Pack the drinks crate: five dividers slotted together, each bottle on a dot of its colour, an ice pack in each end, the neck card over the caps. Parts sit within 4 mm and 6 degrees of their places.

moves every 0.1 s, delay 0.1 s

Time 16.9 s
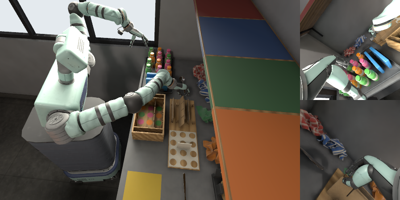C551 R556697421526596497596474489012t513527604i517551606m504552605e483643362 L484649482501600500400501492081t513510603i518411604m503410605e391606508

R498507498
R497505499
R495503499
R492501499e501505498
R491499499
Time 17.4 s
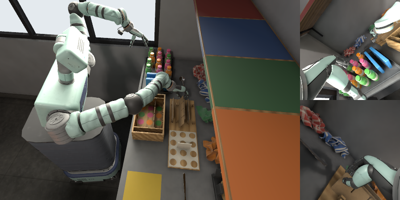C551 R555701421526596497596474489012t513527604i517551606m504552605e483644362 L484649482501600500400501492081t513510603i518411604m503410605e391606508

R491498499
R491498500
R491498500
R491498500e500495501
R492498499
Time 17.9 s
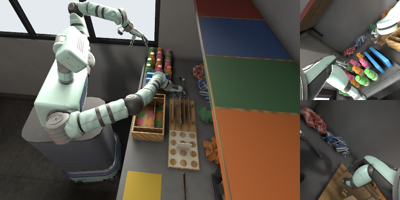C551 R550701422526596497596474489012t513527604i517551606m504552605e484643360 L484649482501600500400501492081t513510603i518411604m503410605e391606508

R494498499e498496502
hold
hold
hold
hold
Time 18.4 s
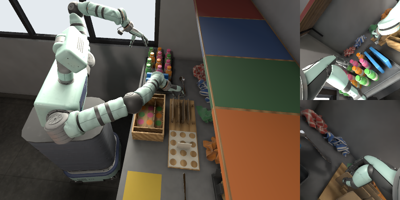C551 R548701422526597497596474489012t513527604i517551606m504552605e483640360 L484649482501600500400501492081t513510603i518411604m503410605e391606508

R500498498
R500498496
R499498492
R499499488500500501500
R498499486
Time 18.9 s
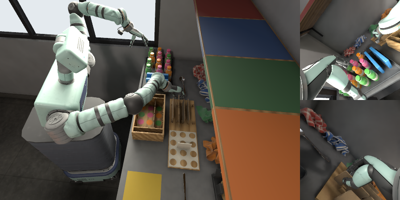C551 R549701419526597497596474489012t513527604i517551606m504552605e484640359 L484649482501600500400501492081t513510603i518411604m503410605e391606508

R498498485
R497498485
R497498484
R498498484500500500500
R498498485
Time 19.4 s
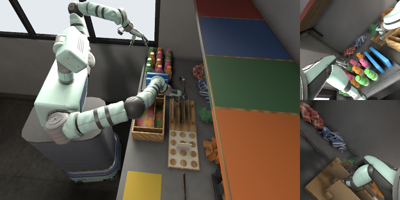C551 R548701412525597498596474489012t513527604i517551606m504552605e486637351 L484649482501600500400501492081t513510603i518411604m503410605e391606508

R498499485
R498499485
R498498488
R498498492
R499498495
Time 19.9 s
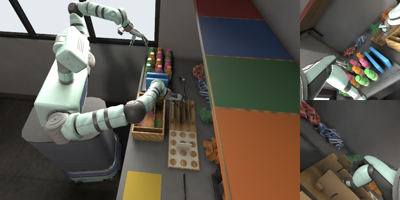C551 R548702405525597498596474490012t513527604i517551606m504552605e486635345 L484649482501600500400501492081t513510603i518411604m503410605e391606508

hold
hold
R500498500t500502500i500496500m500497500
Rt500504500i500494500m500495500
Ri500494500m500495500
Rt500504500i500493499m500494499
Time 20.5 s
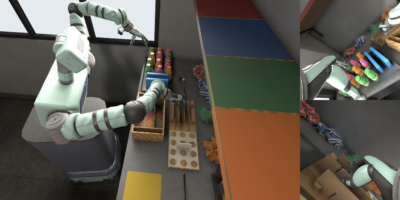C551 R548701404525597497596475490006t513530604i517548606m504549606e486634344 L484649482501600500400501492081t513510603i518411604m503410605e391606508

Rt500504500m500494499
Rt500504500m500495500
Rt501510496i500493497m500498499
Rt502521490i499486493m500495496
Rt504529484i498481490m500492494
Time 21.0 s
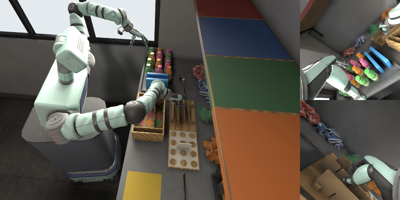C551 R548701404525597497596475490000t513532605i518544605m504544606e486634344 L484649482501600500400501492081t513510603i518411604m503410605e391606508

Rt504527485
Rt504527486i500480490
Rm501491496
hold
R499496499
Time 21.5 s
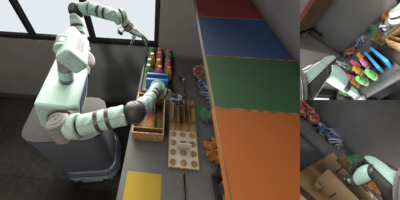C551 R548701404525597497596475490000t513534604i518543605m502544604e486634344 L484649482501600500400501492081t513510603i518411604m503410605e391606508

R499493498
R499487499
R499482499
R498477499
R498473499
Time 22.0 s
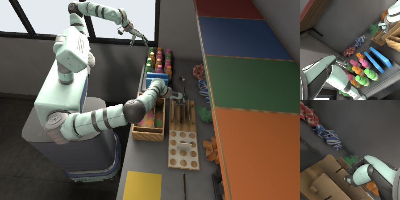C551 R548697404525597497596475490000t512534604i518543605m501543605e486632343 L484649482501600500400501492081t513510603i518411604m503410605e391606508

R498469499
R496469499
R492473497
R485478496500500501500m503491494
R475486494500500502500
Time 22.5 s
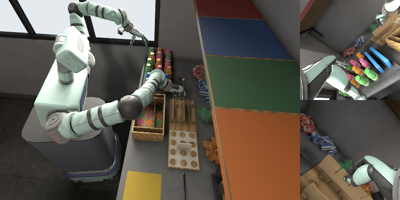C551 R546682404525597498596475490000t513534604i518543605m501543605e483622341 L484649482501600500400501492081t513510603i518411604m503410605e391606508

R466494492500501503500
R461498491500501503500m499492495
R459499491500501503500
R458500491500501504500e496492491
R459500492500501504500
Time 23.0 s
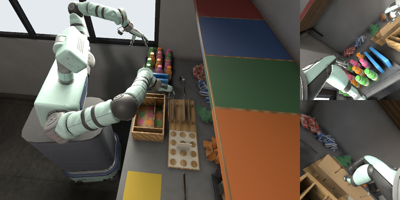C551 R528679400522598498597478489000t513534604i518543605m504544604e480613335 L484649482501600500400501492081t513510603i518411604m503410605e391606508

R459500491499501504500
R459500490499501504500
R461500491500501504500
R465500492500501503500
R473501494500501503500
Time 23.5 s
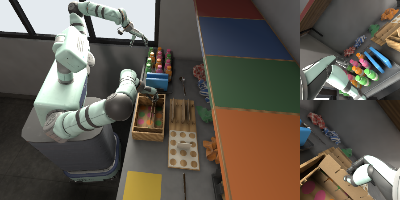C551 R506679395516599497598484488000t513534604i518543605m503544604e476608331 L484649482501600500400501492081t513510603i518411604m503410605e391606508

R482500496
R490499497
hold
R499499499
hold
